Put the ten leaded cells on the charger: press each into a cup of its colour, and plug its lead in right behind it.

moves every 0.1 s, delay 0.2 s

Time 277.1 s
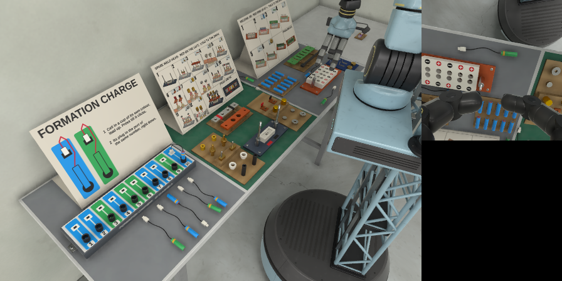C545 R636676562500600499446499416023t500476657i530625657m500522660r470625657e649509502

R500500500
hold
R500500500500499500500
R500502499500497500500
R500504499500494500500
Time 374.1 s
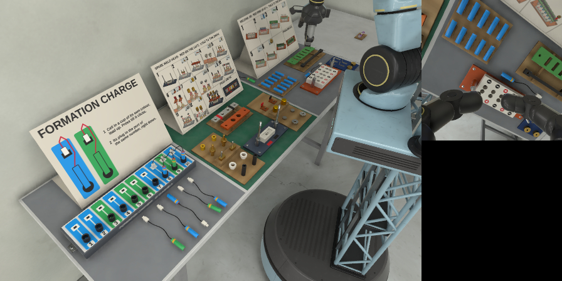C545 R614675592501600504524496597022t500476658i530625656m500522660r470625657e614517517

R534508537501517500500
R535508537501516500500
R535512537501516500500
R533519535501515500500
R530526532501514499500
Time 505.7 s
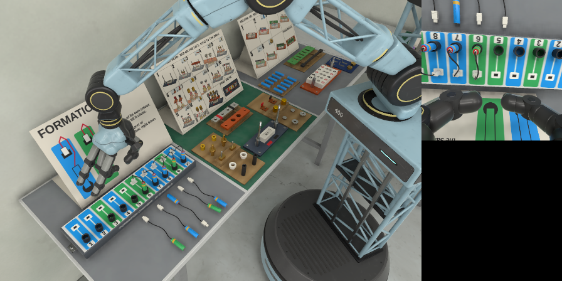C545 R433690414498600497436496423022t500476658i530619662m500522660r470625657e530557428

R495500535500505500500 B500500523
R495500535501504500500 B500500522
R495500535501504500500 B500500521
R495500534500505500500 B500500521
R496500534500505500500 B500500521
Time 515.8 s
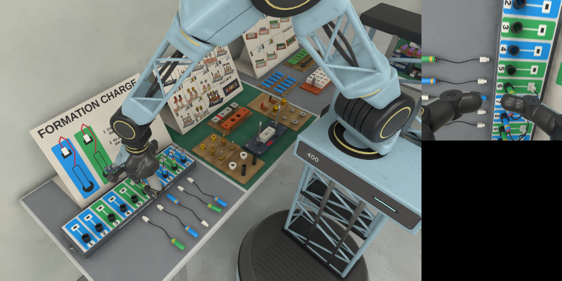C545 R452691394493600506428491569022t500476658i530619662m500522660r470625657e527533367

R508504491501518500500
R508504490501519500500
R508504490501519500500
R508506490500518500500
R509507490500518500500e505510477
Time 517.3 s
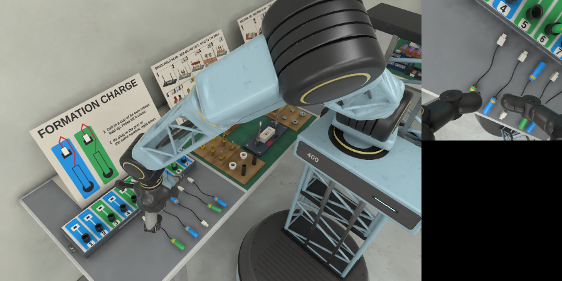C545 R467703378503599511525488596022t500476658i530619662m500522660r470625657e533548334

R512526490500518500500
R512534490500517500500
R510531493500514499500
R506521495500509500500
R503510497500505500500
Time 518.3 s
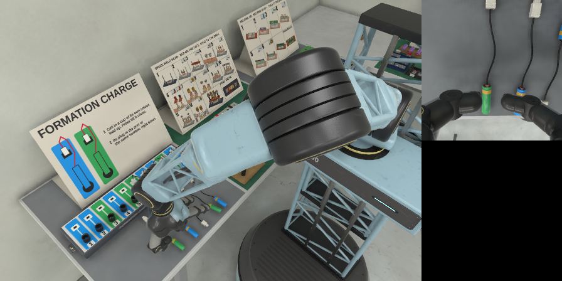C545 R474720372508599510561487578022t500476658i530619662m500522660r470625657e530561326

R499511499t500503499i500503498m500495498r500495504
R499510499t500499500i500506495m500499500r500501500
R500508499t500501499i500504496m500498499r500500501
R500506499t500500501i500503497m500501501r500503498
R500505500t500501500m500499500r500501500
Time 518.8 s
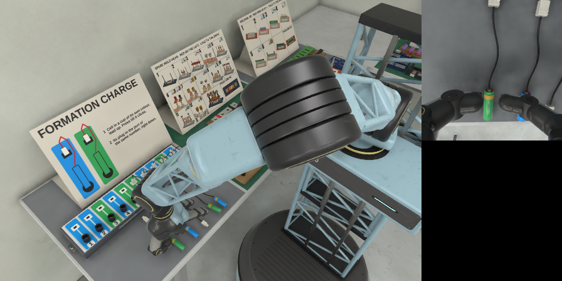C545 R474725371508599510561487578018t500477657i530623659m500519659r470624658e527564326

R500505501t500502499i500496503m500496499r500496503
R500504501t500501500i500501499m500501500r500500499
Rm500502501r500502499
hold
hold
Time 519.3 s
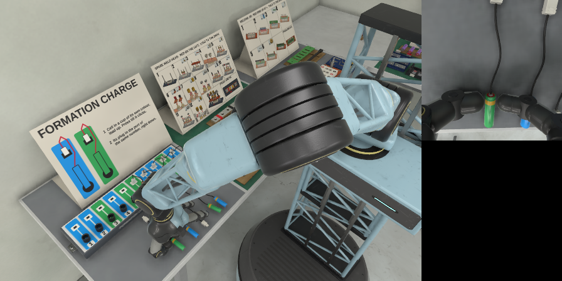C545 R474727371508599510561487578016t500478657i530622659m500517659r470622659e526566326

Rt500503500m500497500
Rt500505500m500495500
Rm500495500
Rt500504500m500495500
Rt500503500m500495500
Rt500500501m500498500
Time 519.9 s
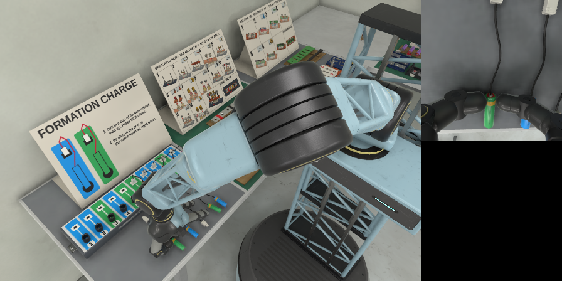C545 R474727371508599510561488579009t500482657i530624657m500515660r470625657e526566326

Rt500500499i500499501m500498498r500498502
Rt500501498i500493506m500496497r500493506
Rr500493506
Rt500503498i500492506m500495498r500492506
Rt500503499i500492506m500496499r500492506
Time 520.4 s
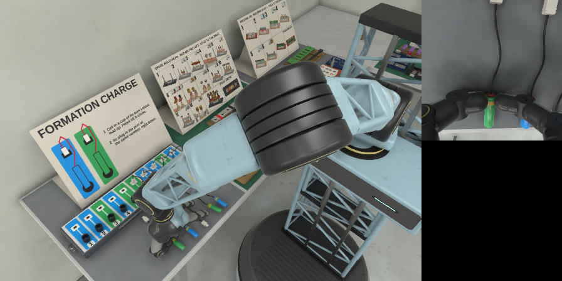C545 R474727371508599510561488579007t500483658i530621660m500513659r470621660e526566326

R500497500i500492506r500492506
R500494500i500492505r500492505e504496499
R500491501t500504498i500492505r500492505e505495499
R501490500i500492505r500492505e505494499
R501490500i500492504m500495498r500492504e505494499
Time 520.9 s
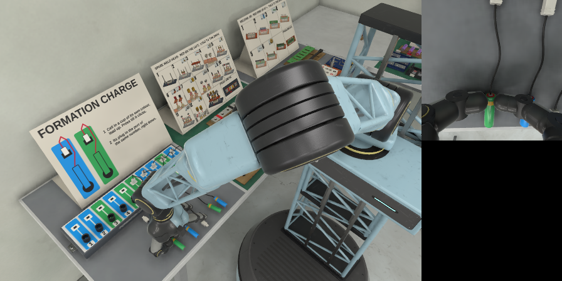C545 R474725372508599510561488579006t500483658i530609669m500512660r470609669e527564326

R500491500e505494500
R500493500e504496500
Re503498500
hold
hold
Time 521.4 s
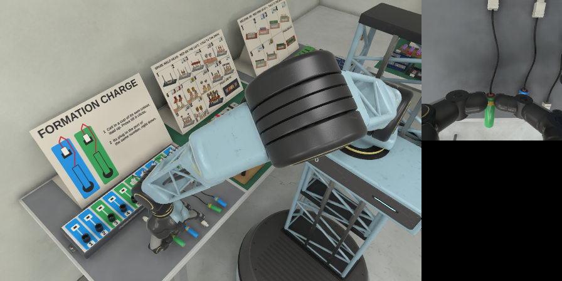C545 R474721372508599510561488579006t500483658i530600673m500513660r470600673e529562326

hold
R499496501500499503500
R498491502501499506500
R497483502502497509500
R497479503503496512500
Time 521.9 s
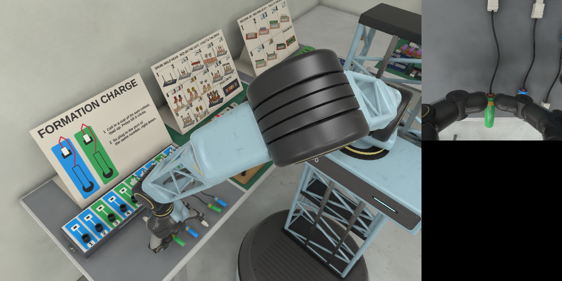C545 R473720372505599510560489579006t500483658i530600673m500513660r470600673e531559327

R496477503504495513500
R496477505506495514500
R495479504507495514500
R495481504507496513500
R494482505507496513500
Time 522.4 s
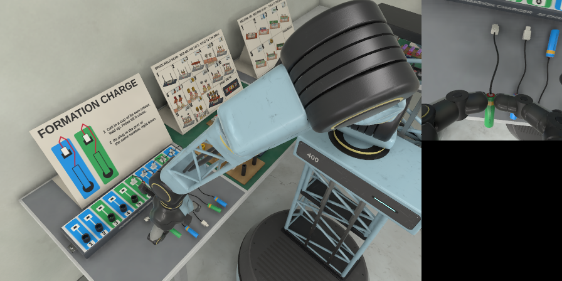C545 R471709374482597517555496583006t500483658i530600673m500513660r470600673e542546330

R494481505508496513500
R494480506509497512500e508482513
R495480506509497512500e506484513
R494481508510497513500e506489508
R492482508509498513500e507497499
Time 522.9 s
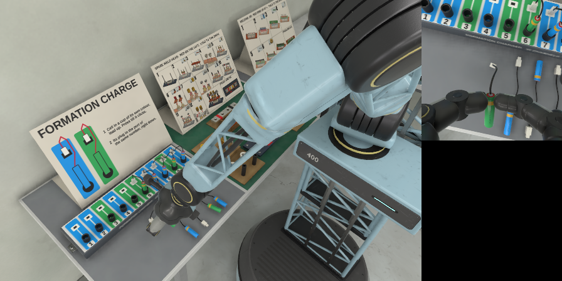C545 R467698377460587527550496586006t500483658i530600673m500512660r470600673e547536337

R492485507510499512500e507504489
R492488508511499511500e506510483
R492492509511500511500e505517477
R492494509511501511500
R491496509512501511500
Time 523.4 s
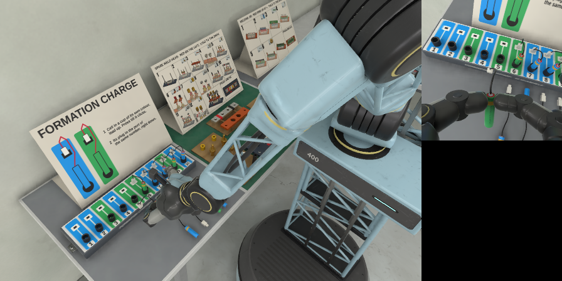C545 R463689382441570540548491587006t500483658i530600673m500512660r470600673e550538332

R490496509512502511500
R490497509511503511500
R490498510511504511500
R488499512510505512500
R486499512509506512500
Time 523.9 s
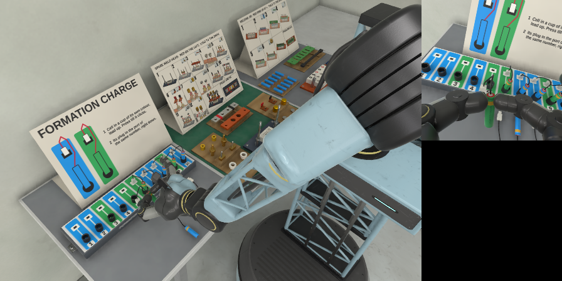C545 R457687387432549555554483583006t500483658i530600673m500512660r470600673e550553317

R486499511507507512500
R487500511507508512500
R487502511506508512500
R487504511505508512500
R488508512505509512500
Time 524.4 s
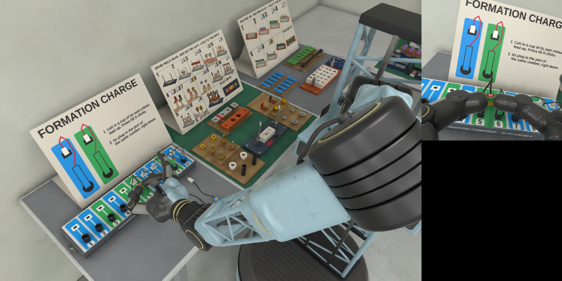C545 R450686394432525569567484572006t500483658i530600673m500512660r470600673e546573307

R487512513505509511500
R486516512504509511500
R486516512503509511500
R489514510502507509500
R492509506501505506500
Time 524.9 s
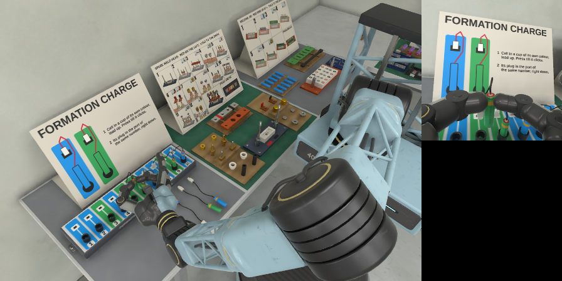C545 R443691400441505581580495559006t500483658i530600673m500512660r470600673e535593306

R497504503
hold
hold
R500500500
hold
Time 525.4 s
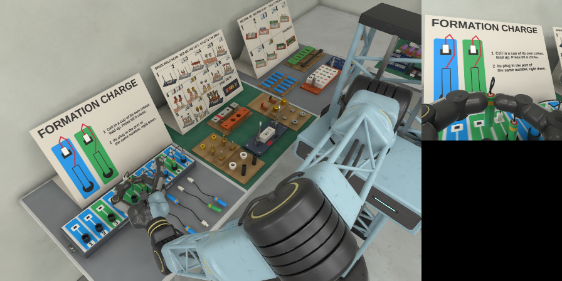C545 R441694403446500584584500554006t500483658i530600673m500512660r470600673e531599306

hold
hold
hold
hold
hold
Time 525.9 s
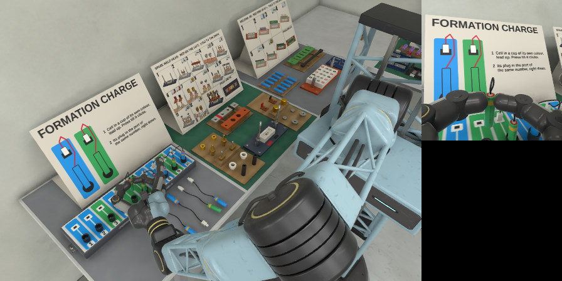C545 R441694403446500584584500554006t500483658i530600673m500512660r470600673e531599306

hold
R500502500m500496499
R499505500500499500500e502508496
R499509500500498500500e503513495
R499512500500497500500e502514496
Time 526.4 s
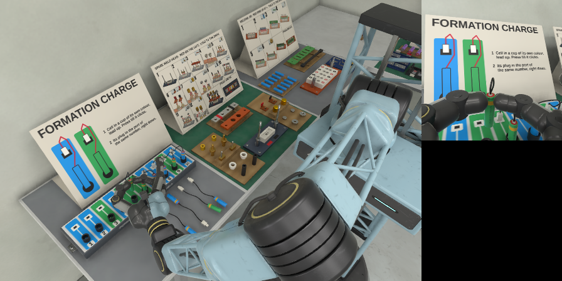C545 R441695403446500584584500554006t500483658i530600673m500512660r470600673e531600306

R499513500500497500500
R500511500500497500500
R501510500
R500508500
R500507500
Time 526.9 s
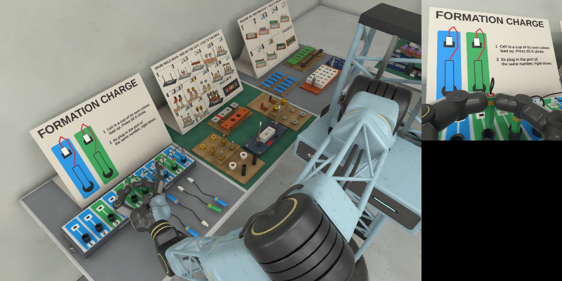C545 R440701403442500581581500558006t500483658i530600673m500512661r470600673e532607304

R500505499
hold
hold
hold
R500501501
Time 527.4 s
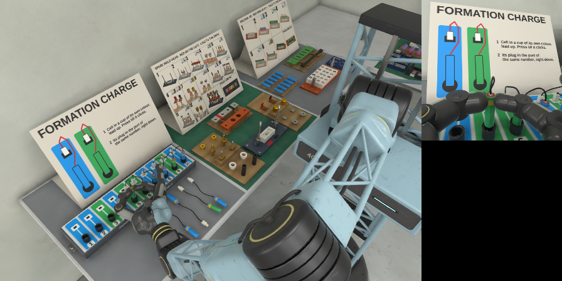C545 R440704402442500581581500558006t500483658i530600673m500512661r470600673e532609304

R500502501
R500503500
R500503500
R500504500500501500500
R500504500500502500500
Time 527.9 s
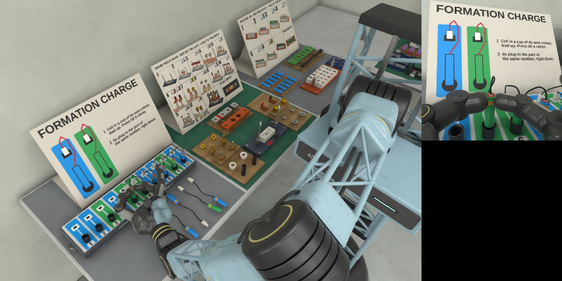C545 R440705403442500581581500558006t500483658i530600673m500512661r470600673e531610304

R499505500500505500500
R499504500500507500500
R499503500500506499500
hold
hold
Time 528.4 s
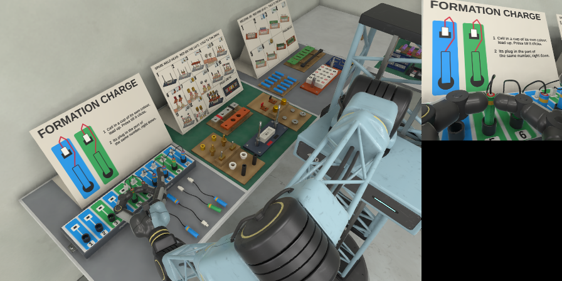C545 R440707403448500586586500552006t500483658i530600673m500512661r470600673e527609307

hold
Rt500507496i500503499m500491495r500503499
Rt500511494m500484491
Rt500513492i500499501m500480487r500499501
Ri500495502r500495502
Rt500514492i500494503m500479487r500494503
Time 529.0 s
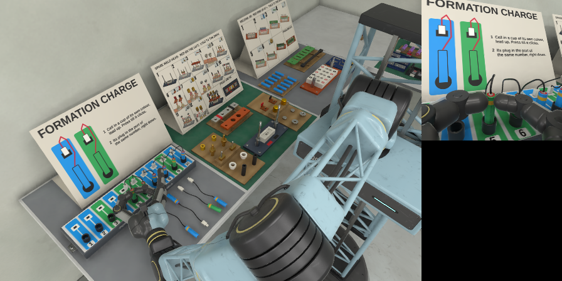C545 R440707403449500586586499551006t500483658i530602672m500512661r470603672e527609307

Rr500495502
R500501500i500497502
R500502500
R500504500
R500504500
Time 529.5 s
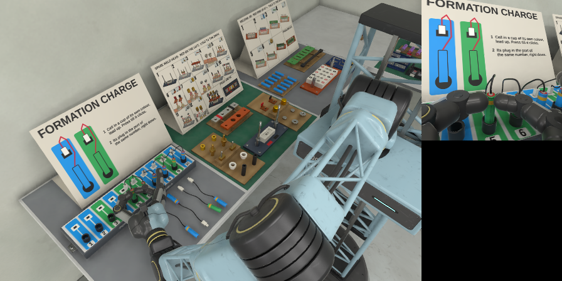C545 R440707403449500586586499551005t500484658i530596676m500512661r470595676e527610307

R501504501
R501504501
R500505500
R500505500500500500500
R500505500
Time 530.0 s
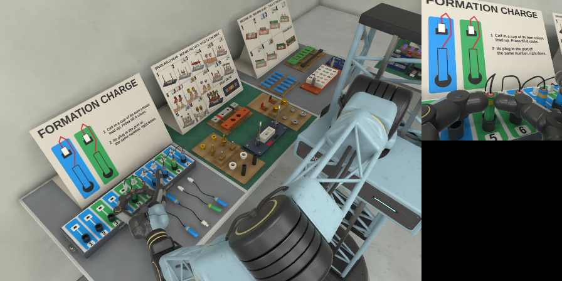C545 R440709403449500586586499551005t500483659i530595676m500512661r470595676e527611308

R500505500
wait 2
R500503500
R499502500
R499500500
R500499500
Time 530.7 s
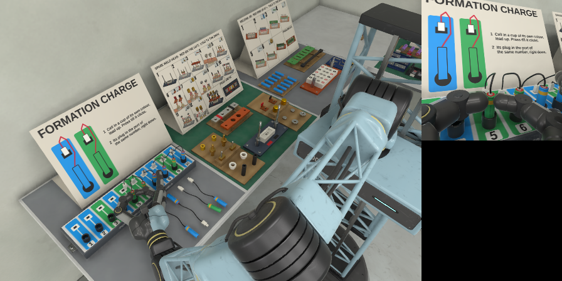C545 R440709403449500586586500551005t500483659i530595676m500512661r470595676e526612308

R500498500
R500497500
hold
hold
hold
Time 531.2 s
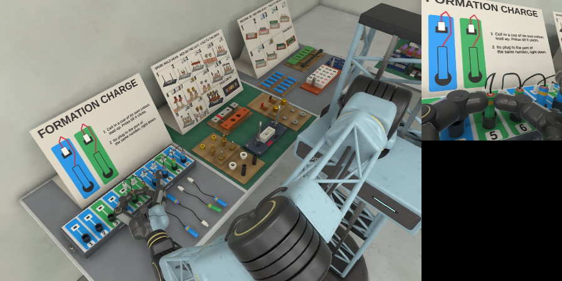C545 R440709402449500586586499551005t500483659i530595676m500512661r470595676e527611308

hold
R500499501
R500500501
hold
hold
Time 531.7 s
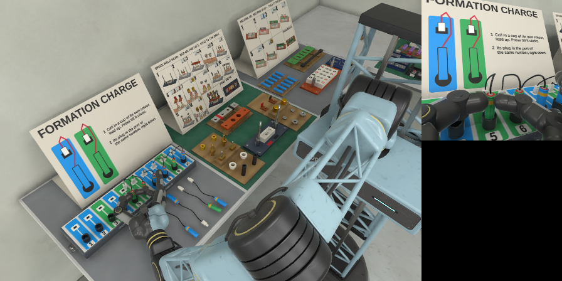C545 R440709403449500586586499551005t500483659i530595676m500512661r470595676e526611308

R500499500
hold
R500497500
hold
R500497500
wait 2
Rt500514490i500499500r500499501
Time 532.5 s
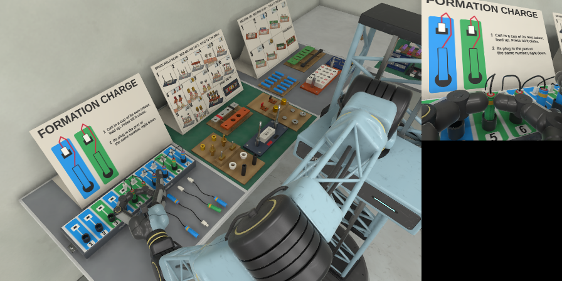C545 R440708402449500586586499551005t500483659i530595676m500512661r470595676e527610308

hold
R500501500
R500502500
R500503500
R500504501
R500505501
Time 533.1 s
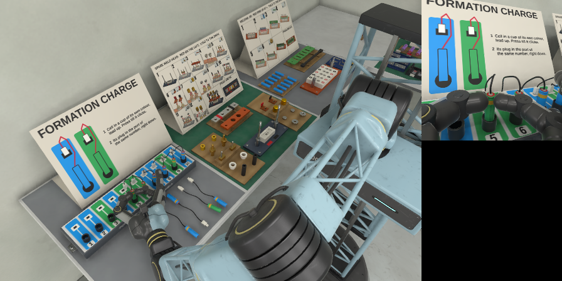C545 R440708403449500586586499551005t500484659i530594676m500512661r470594677e526611308

R500506501
R500506501
R500505501
hold
hold
